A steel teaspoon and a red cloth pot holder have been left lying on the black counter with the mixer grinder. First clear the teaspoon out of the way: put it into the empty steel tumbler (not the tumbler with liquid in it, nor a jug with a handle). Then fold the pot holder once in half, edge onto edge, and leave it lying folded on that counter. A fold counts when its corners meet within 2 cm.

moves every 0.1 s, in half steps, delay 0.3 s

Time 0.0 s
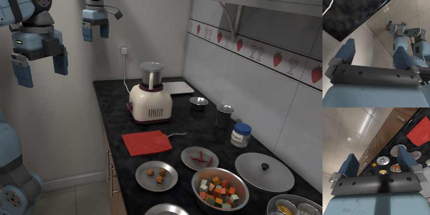C527 R433554389500600500542500591094e381525306 L436552503500600500458500409094e388447569

hold
L502500500
L508502499502500498500e505510505
L518504499503500492500e509522509
L531506499506500487500e514536514
L545506497509500483500e519548519
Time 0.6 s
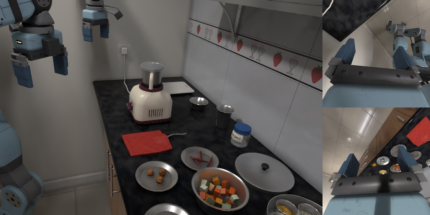C527 R433554389500600500542500591094e381525306 L436552503500600500458500409094e388448570

L559504495510496477500e525566520
L572502495509492469500e525578524
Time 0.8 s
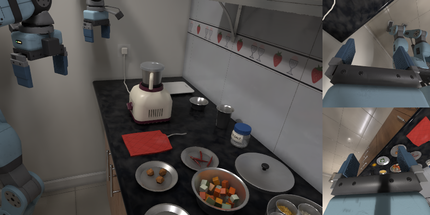C527 R433554389500600500542500591094e381525306 L439552503504600502458504409094e390452571

L582496496508486463500e525588522
L587488497506480458500e523598522
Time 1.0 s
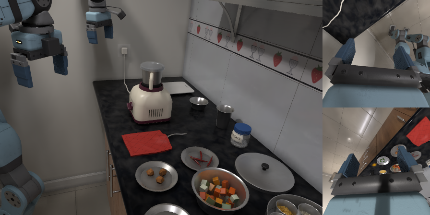C527 R433554389500600500542500591094e381525306 L444553503511599506459510409094e393459573

L591482502503474454500e520604517
L592474508500468449500e516606513
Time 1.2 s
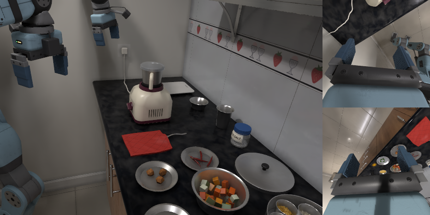C527 R433554389500600500542500591094e381525306 L453553502523597509465517408094e395469576

L585468513496464449500e511606510
L576464520494460448500e507600505
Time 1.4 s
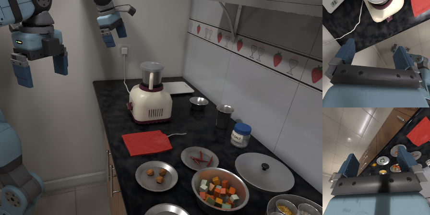C527 R433554389500600500542500591094e381525306 L462551502537592514476524406094e398480578

Re500500500 L563462528491458450500e504598499
L549464534491458456500e501590496
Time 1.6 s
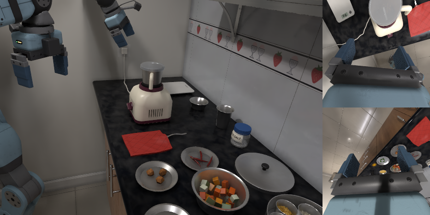C527 R433554389500600500542500591094e381525306 L473548503552583519493526404094e399492579

L539468534490462460500e499574494
L527478533491468466500e497564493
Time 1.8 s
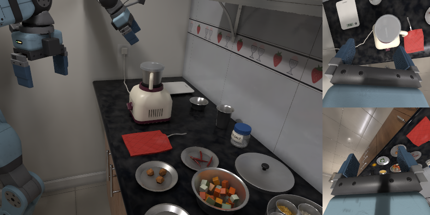C527 R433554389500600500542500591094e381526306 L480545506563573526513523404094e399503579

L516482527494476475500e492550497
L509490518496484483500
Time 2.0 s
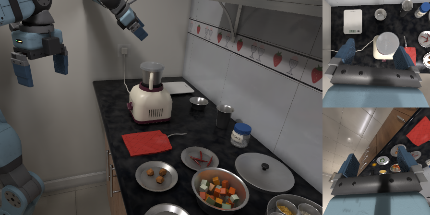C527 R433554389500600500542500591094e381525306 L486540510570563534532515406094e399512578

L505494509497492491500
hold
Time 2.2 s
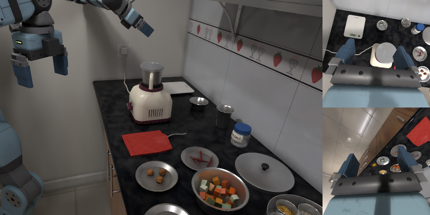C527 R433554389500600500542500591094e381525306 L488538513572557539543507410094e399517578

hold
hold
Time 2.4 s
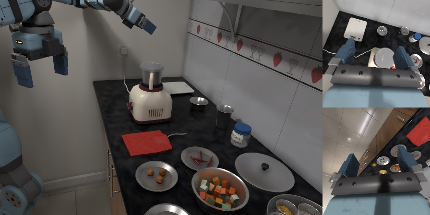C527 R433554389500600500542500591094e381525306 L489537515573553542548504412094e398519577

hold
Le498542490
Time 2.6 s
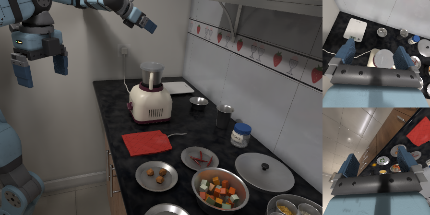C527 R433554389500600500542500591094e381525306 L489537515573553542548503412094e398519577

Le493584481
Le492598471
Le491596466
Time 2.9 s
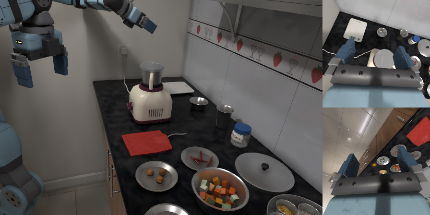C527 R433554389500600500542500591094e381525306 L489537515573553542548503412094e398522577

Le492592460
Le493592454
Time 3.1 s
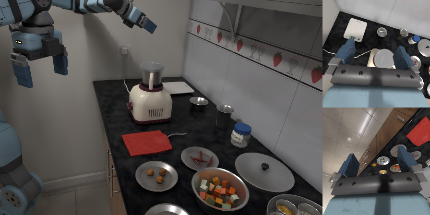C527 R433554389500600500542500591094e381525306 L489537515573553542548503412094e397533574

Le496588449
Le496584445
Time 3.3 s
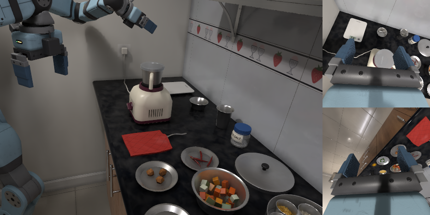C527 R433554390500600500542500591094e381525306 L489537515573553542548503412094e396544570

Le497580439
Le496574433
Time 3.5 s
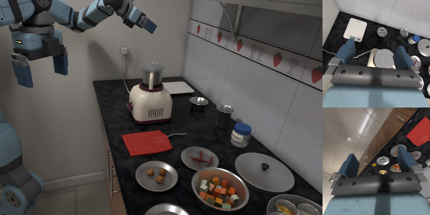C527 R433554389500600500542500591094e381525306 L489537515573553542548503412094e395554564

Le497570429
Le499566425
